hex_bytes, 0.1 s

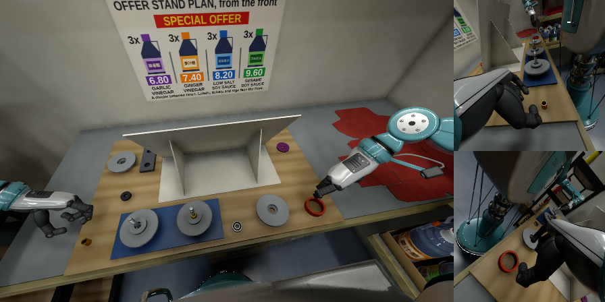R 278 414 208, 0 100 0, -94 0 -34, 35, tips 15 13 111, 15 82 112, 6 43 74. L -400 464 132, 24 88 -41, -87 0 -50, 17, tips 17 -24 106, 17 -69 107, 6 -43 74. Base. Camera 526, 0 75 66, 100 0 0

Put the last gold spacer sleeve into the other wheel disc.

800800800800800800A3C8008008008008008008008008008397FC857800800800D30800800800800800800800800800800800800
